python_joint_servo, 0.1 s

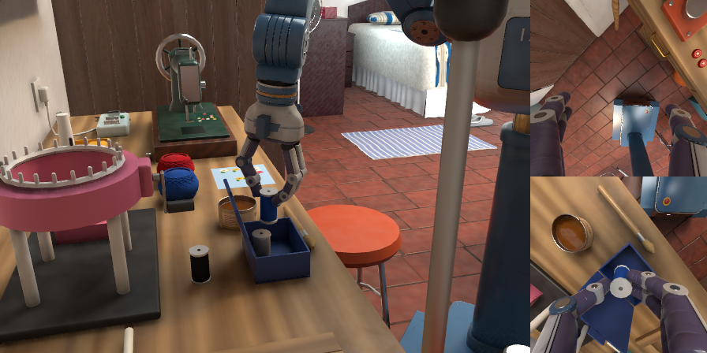R joints 144 23 107 -40 -38 -77, 514 -346 111, 3 -9 -100, -9 99 -10, 21, tips 0 -18 145, 12 19 146, -12 22 147. L joints 131 0 64 0 -66 90, 659 225 203, 0 0 -100, 0 -100 0, 126, tips 0 75 145, 12 -74 147, -12 -74 147. Torso joints 678. Camera 1126 38 424, -78 -50 -37, -53 85 -2
right.servo_j([2.522, 0.399, 1.874, -0.694, -0.656, -1.345])
right.gripper.move(0.021)
right.move_thumb(0.000, -0.018, 0.145)
right.move_index(0.012, 0.019, 0.146)
right.move_middle(-0.012, 0.022, 0.147)
left.servo_j([2.286, -0.001, 1.124, 0.000, -1.147, 1.571])
left.gripper.move(0.126)
left.move_thumb(0.000, 0.075, 0.145)
left.move_index(0.012, -0.074, 0.147)
left.move_middle(-0.012, -0.074, 0.147)
torso.move(0.678)

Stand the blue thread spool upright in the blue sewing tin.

right.servo_j([2.516, 0.394, 1.868, -0.681, -0.651, -1.354])
right.gripper.move(0.006)
right.move_thumb(0.000, -0.009, 0.142)
right.move_index(0.012, 0.014, 0.145)
right.move_middle(-0.012, 0.013, 0.145)
left.servo_j([2.285, -0.001, 1.122, 0.000, -1.148, 1.571])
